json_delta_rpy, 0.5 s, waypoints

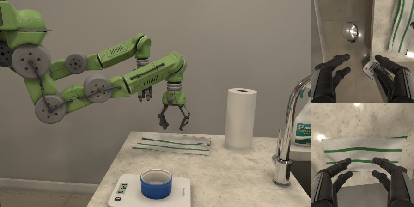R 557 -378 87, 1 0 -100, -62 78 -1, 50, tips 19 -33 146, 18 33 147, -18 33 147, -18 -33 146. L 597 -129 156, 2 -10 -100, -71 -70 5, 59, tips 18 38 146, 18 -37 146, -18 -38 146, -18 38 146. Camera -165 -1172 456, 60 76 -25, 79 -62 0

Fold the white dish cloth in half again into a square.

{"right": {"position": {"x": -4.5, "y": 9.7, "z": -70.3}, "rotation": {"roll": 0.1, "pitch": 0.3, "yaw": -0.2}, "thumb": {"thumb_x": 0.0, "thumb_y": -0.1, "thumb_z": 0.0}, "index": {"index_x": 0.0, "index_y": -0.1, "index_z": 0.0}, "middle": {"middle_x": 0.0, "middle_y": 0.0, "middle_z": -0.1}, "ring": {"ring_x": 0.0, "ring_y": -0.1, "ring_z": -0.1}}, "left": {"position": {"x": 0.2, "y": -0.1, "z": -0.2}, "thumb": {"thumb_x": 0.0, "thumb_y": 0.4, "thumb_z": 0.0}, "index": {"index_x": 0.0, "index_y": -0.3, "index_z": 0.0}, "middle": {"middle_x": 0.0, "middle_y": -0.3, "middle_z": 0.0}, "ring": {"ring_x": 0.0, "ring_y": 0.2, "ring_z": 0.0}}}
